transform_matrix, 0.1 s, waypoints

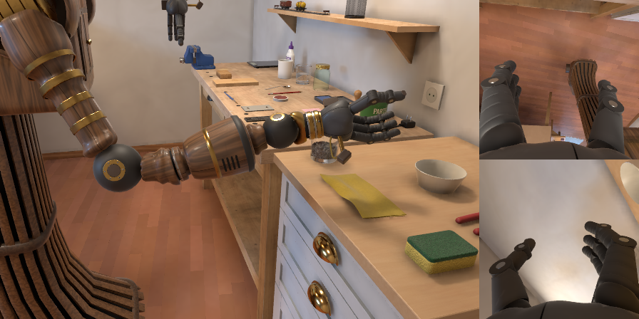R 777 -456 1095, 93 -30 21, 35 53 -78, 80, tips 0 -49 145, 23 48 147, 0 48 147, -23 48 147. L 435 370 1152, 0 0 -100, 0 -100 0, 126, tips 0 76 145, 23 -74 147, 0 -74 147, -23 -74 147. Camera 280 -1101 1315, 24 88 -41, 97 -25 1
right matrix: -0.116 0.346 0.931 0.777 -0.796 0.528 -0.295 -0.456 -0.594 -0.776 0.214 1.095; gripper: 0.080; thumb: 0.000 -0.049 0.145; index: 0.023 0.048 0.147; middle: 0.000 0.048 0.147; ring: -0.023 0.048 0.147
left matrix: 1.000 0.000 -0.001 0.435 0.000 -1.000 0.000 0.370 -0.001 0.000 -1.000 1.152; gripper: 0.126; thumb: 0.000 0.076 0.145; index: 0.023 -0.074 0.147; middle: 0.000 -0.074 0.147; ring: -0.023 -0.074 0.147

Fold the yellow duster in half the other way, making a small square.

right matrix: -0.316 0.419 0.851 0.771 -0.541 0.658 -0.525 -0.471 -0.780 -0.626 0.019 1.074; thumb: 0.000 -0.050 0.145
left matrix: 1.000 0.000 -0.001 0.435 0.000 -1.000 0.000 0.370 -0.001 0.000 -1.000 1.151
